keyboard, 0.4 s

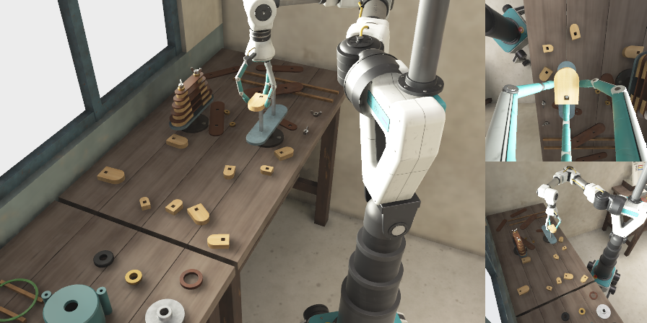R 32 863 1370, -1 100 -1, -55 1 83, 53, tips 0 -33 199, 30 18 199, -27 16 199. Base. Camera 1051, -2 63 78, 100 3 0

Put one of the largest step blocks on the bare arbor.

> f34 s1 x15
